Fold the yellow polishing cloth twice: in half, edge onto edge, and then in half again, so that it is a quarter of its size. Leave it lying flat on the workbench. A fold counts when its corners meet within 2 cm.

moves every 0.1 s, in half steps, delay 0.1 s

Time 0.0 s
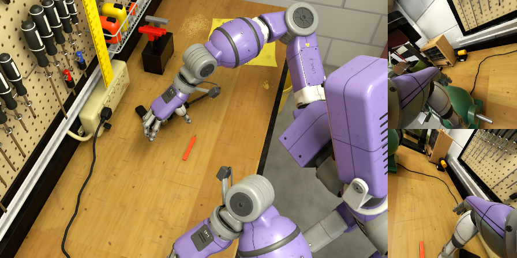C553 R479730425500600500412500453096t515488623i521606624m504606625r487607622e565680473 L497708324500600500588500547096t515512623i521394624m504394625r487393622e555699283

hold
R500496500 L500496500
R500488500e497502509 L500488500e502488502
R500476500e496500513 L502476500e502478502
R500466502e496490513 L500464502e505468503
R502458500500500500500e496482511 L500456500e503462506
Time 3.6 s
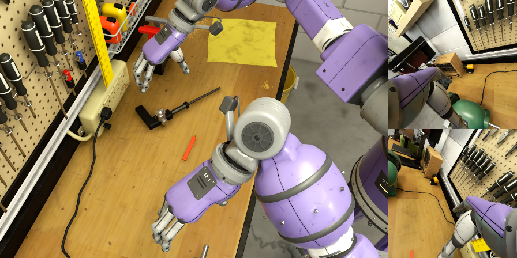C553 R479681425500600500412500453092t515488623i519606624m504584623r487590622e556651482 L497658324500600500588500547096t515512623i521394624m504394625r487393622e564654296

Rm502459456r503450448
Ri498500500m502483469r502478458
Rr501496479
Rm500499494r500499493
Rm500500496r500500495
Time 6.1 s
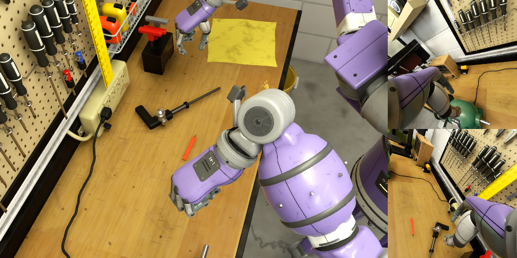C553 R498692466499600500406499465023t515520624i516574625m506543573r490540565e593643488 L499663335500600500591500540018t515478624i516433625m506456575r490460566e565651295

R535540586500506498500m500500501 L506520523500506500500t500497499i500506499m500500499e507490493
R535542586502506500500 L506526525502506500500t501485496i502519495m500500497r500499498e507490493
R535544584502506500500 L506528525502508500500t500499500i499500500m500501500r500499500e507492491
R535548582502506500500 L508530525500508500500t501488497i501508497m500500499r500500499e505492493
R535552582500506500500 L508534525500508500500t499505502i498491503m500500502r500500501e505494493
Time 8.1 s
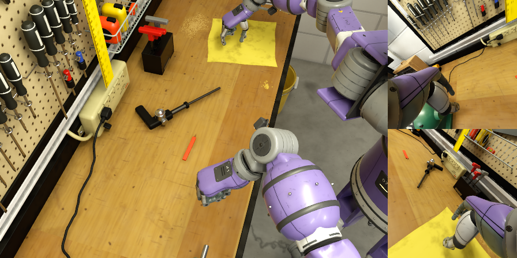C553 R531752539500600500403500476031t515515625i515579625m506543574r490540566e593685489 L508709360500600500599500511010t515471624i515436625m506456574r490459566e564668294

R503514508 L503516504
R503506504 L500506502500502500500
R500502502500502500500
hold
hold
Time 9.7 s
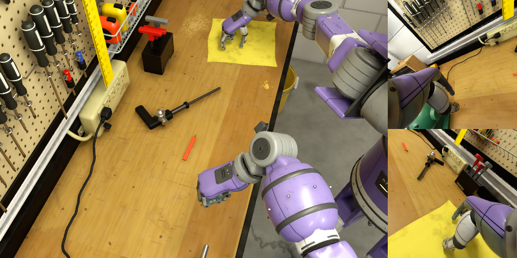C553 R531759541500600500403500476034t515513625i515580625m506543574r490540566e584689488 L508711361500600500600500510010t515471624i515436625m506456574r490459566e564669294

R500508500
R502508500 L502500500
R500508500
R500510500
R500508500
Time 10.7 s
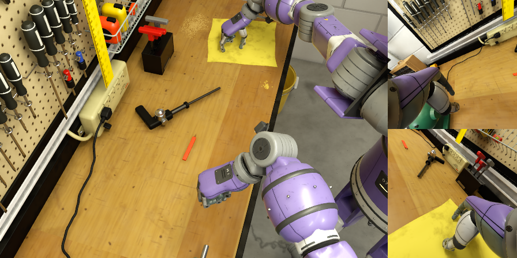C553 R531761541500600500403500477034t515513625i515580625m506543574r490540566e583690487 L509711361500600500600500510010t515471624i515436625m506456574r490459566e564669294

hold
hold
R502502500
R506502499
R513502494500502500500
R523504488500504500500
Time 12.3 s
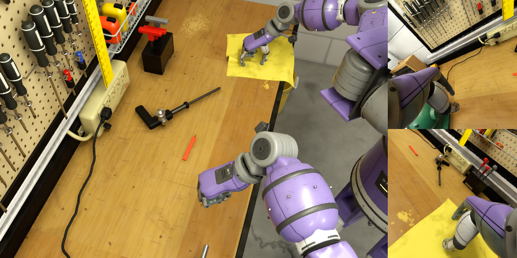C553 R549761517500600501400500493034t514513624i515579625m506543574r490540566e623675483 L509711361500600500600500510010t515471624i515436625m506456574r490459566e564669294

R506504430500504500500
R501504427498502500500
R495504426t501501500
R489504425t502501500
R480504424i500501500
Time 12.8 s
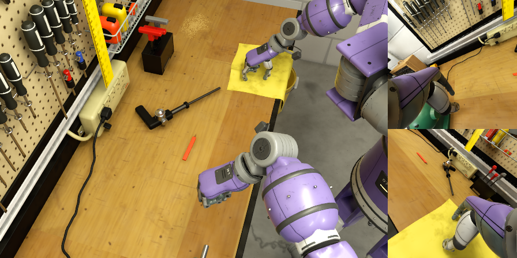C553 R548761498500600501400500495034t514512624i515579625m506543574r490540566e622662484 L509711361500600500600500510010t515471624i515436625m506456574r490459566e564669294

R476504423
R474504423
R472504421t501502500
R472504421t502502500
R474504421
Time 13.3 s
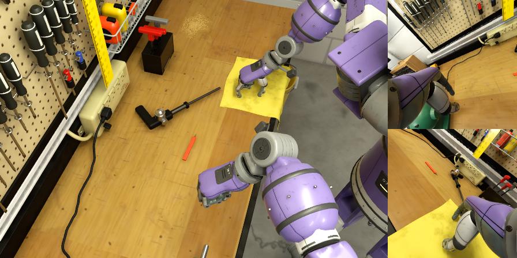C553 R541761479500600501400500495034t515513624i515580625m506543574r490540566e601649488 L509711361500600500600500510010t515471624i515436625m506456574r490459566e564669294

R476504421
R476504421
R476504419
R478504418i501501501
R478502420
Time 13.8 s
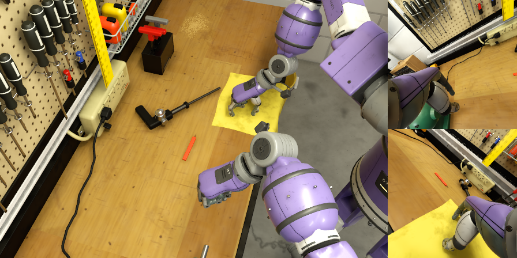C553 R535761461500600501400500495033t515513624i515580625m506543574r490540566e583647488 L509711361500600500600500510010t515471624i515436625m506456574r490459566e564669294

R478504420498498500500t501501501
R480504422
R480504424500496500500t499500500
R468496420498494502500
R440480410492498513500i500500499
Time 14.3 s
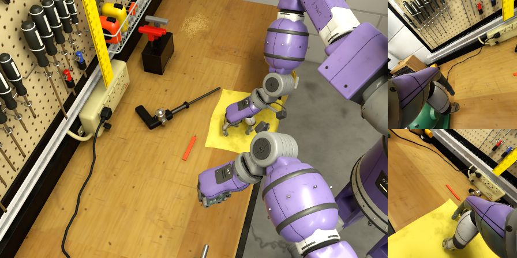C553 R529761441500600500400500493034t515513625i516581626m506543574r490540566e569653487 L509711361500600500600500510010t515471624i515436625m506456574r490459566e564669294

R419462417489502522500
R404440442492502529500
R404430440496492529500
R422440397493476523500e374434392 Le500500500
R500514393497470496500
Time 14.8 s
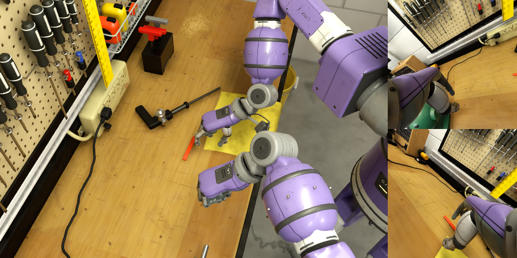C553 R506749424480598495403479490033t515514624i516581625m506543574r490540566e551652479 L509712361501600500600499510010t515471624i515436625m506456574r490459566e563670294

R601610448514472461500
R640660487518480447500
R613614499514486459500
R565560500
R498500500500500502500
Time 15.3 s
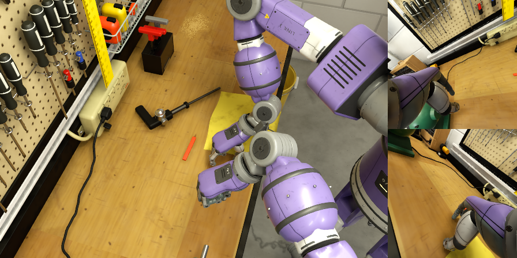C553 R518760417495600499403495477033t515514624i516581625m506543574r490540566e532652464 L509711361500600500600500510010t515471624i515436625m506456574r490459566e564669294

hold
hold
Rt501499500
hold
hold
R501494504e495486491
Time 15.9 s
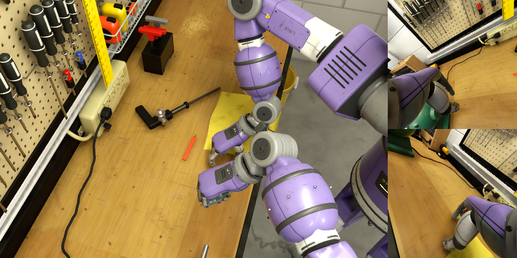C553 R518761417495600499403495477033t515514624i516581625m506543574r490540566e532653465 L509711361500600500600500510010t515471624i515436625m506456574r490459566e564669294

R499486508500500498500e493470483
R501480520500498498500
R506482538501496496500 L500500500
R514486551501496496500
R525496557501496496500
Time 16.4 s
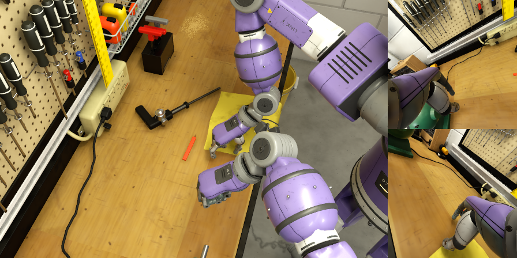C553 R520756424497600499403497475034t515513624i516581625m506543574r490540566e533643462 L509711361500600500600500510010t515471624i515436625m506456574r490459566e564669294

R532500562
R536500561502498498500
R536500561502498498500
R533502558501498496500
R525506547
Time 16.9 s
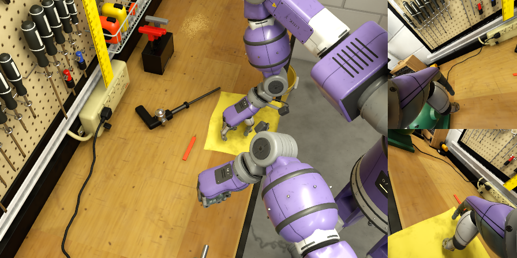C553 R529756439499600500404499473034t515513624i516581625m506543574r490540566e537639464 L509711361500600500600500510010t515471624i515436625m506456574r490459566e564669294

R518512536500498498500
R510514525
R504516514
R501514504
R500510500
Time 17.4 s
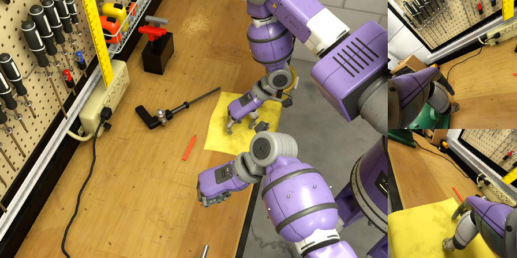C553 R532760446501600500404500472034t515513624i516581625m506543574r490540566e539641467 L509711361500600500600500510010t515471624i515436625m506456574r490459566e564669294

hold
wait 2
R500502500
hold
R500502500
R500502498
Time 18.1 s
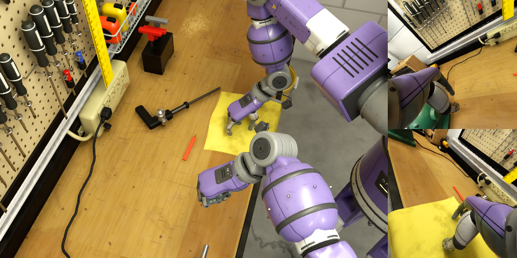C553 R532761446501600500404500472034t515513624i516581625m506543574r490540566e539643467 L509711361500600500600500510010t515471624i515436625m506456574r490459566e564669294

R499504496
R499504494
R496504488500498502500
R495504483
R494502473500496500500i499500501
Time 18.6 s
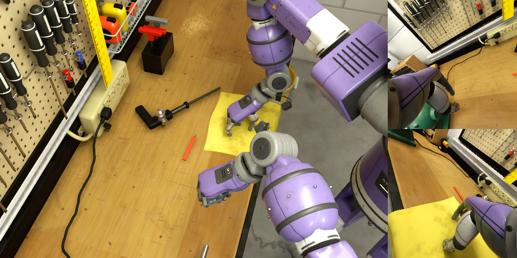C553 R532761444500600500404500471035t514512624i515580625m506543574r490540566e539643468 L509711361500600500600500510010t515471624i515436625m506456574r490459566e564669294

R493502467500496500500t502503500
R490502463500494502500
R490504463500494500500i501501500
R490504463500494500500t501501501
R490502461500492500500
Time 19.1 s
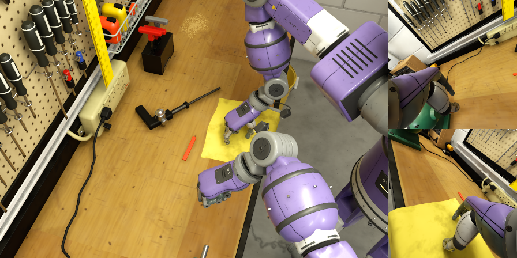C553 R529761436500600501406500467033t515513624i514579626m506543574r490540566e538645467 L509711361500600500600500510010t515471624i515436625m506456574r490459566e564669294

R490502461498492500500i501502500
R488504463498492500500t502503500i500501500
R491502467498492500500 L500500500
R492502471500494500500t503503500
R494502477500496500500t501505500i500495500m500500499r500500499
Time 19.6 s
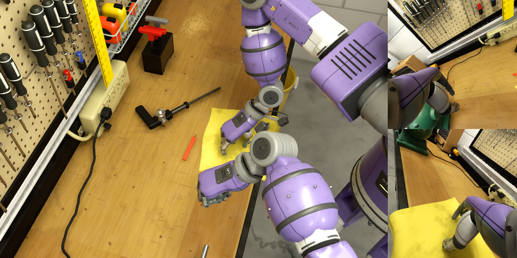C553 R527761427500600501408500460034t514513625i515581626m506543574r490540566e536646467 L509711361500600500600500510010t515471624i515436625m506456574r490459566e564669294

R496502484498496500500t501509499i501490499m500500497r500500497
R497502490
Rm500500497r500500497
Rt500503500i500498500m500500497r500500497
R500502500500500502500t500501500m500500497
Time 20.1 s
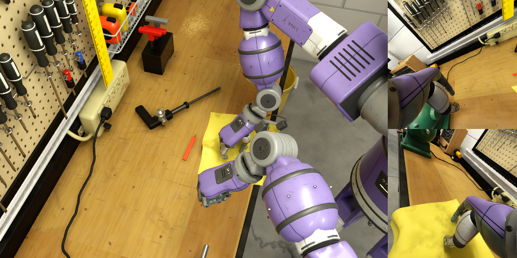C553 R525761424500600500409500458022t515520624i516571625m506543571r490540563e536647466 L509711361500600500600500510010t515471624i515436625m506456574r490459566e564669294

Rr500501498
Rm500501500r500501500
R500500500i500501500m500500502r500500501
R500496500r500500502
R498488500m500500502r500500502
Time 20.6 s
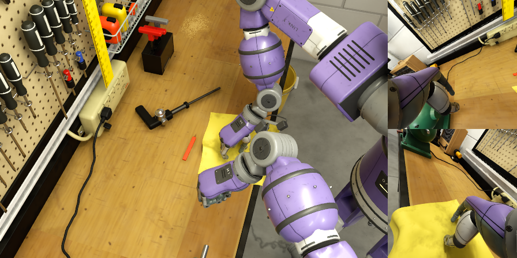C553 R526761424500600501409500458022t515521624i516571625m506544570r490541561e536647466 L509711361500600500600500510010t515471624i515436625m506456574r490459566e564669294

R494482501t499496501i499506501m500500504r500499504
R490478501t499492501i499509501
R492484501t500493500
hold
hold
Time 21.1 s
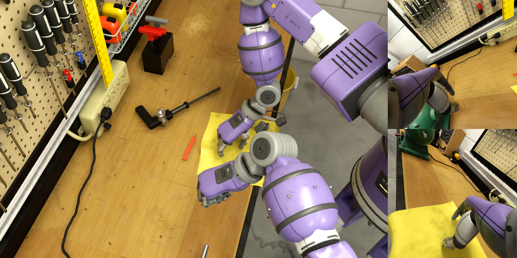C553 R524757424499600500409499458033t515514625i515580626m506543574r490540566e536642464 L509711361500600500600500510010t515471624i515436625m506456574r490459566e564669294

hold
hold
hold
hold
hold
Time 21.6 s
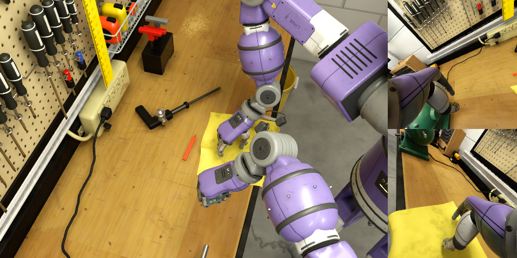C553 R524757424499600500409500458034t515513624i515580626m506543574r490540566e536641464 L509711361500600500600500510010t515471624i515436625m506456574r490459566e564669294

R503498518500502500500t500507500i500494499 L508514515500504500500
R503496536500506500500t500512500i500488499 L517532532500508500500
R504496552500510500500t500512500i500488500 L524548549500510500500
R507496562500514500500t500507500 L527554559500512500500
R510498565500518500500t500508498i501491498m500500499r500501499 L530560564500514500500
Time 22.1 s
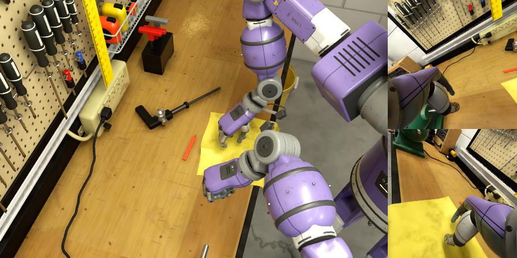C553 R525756434499600500407499464016t515525624i515569626m506543574r490540566e539638465 L513720370500600499600500503010t515471624i515436625m506456574r490459566e562675298

R516498562500520498500t500499500i500498500m500500501r500501500 L532560566500514500500
R519500560500522498500t500502500i500498500m500500501r500500501 L532560564500514500500
R521500561500526500500 L534560562502516500500e500562538
R525502559502530500500t501512498i502488497m500500499r500500499 L534558562502516500500e510586541
R526502553502530500500t500500501i500499500m500501500r500501500 L531556560500516500500e519596546
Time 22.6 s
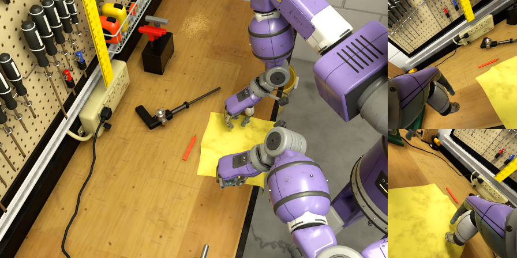C553 R530756448500600500401500483011t515528624i515565625m506543574r490540566e541637467 L521734385500600500600500490010t515471624i515436625m506456574r490459566e561685307

R525502547500530500500t500506498i500493498m500500499r500500499 L529556560500514502500e526592551
R524504539500530500500t499496501i498506501m500500501r500500501 L525556557500510502500e530584550
R522506527500526500500i499504501 L518556552e532574552
R520506515500520500500 L513556547e536568551
R518506509502516500500 L508548537e535556545
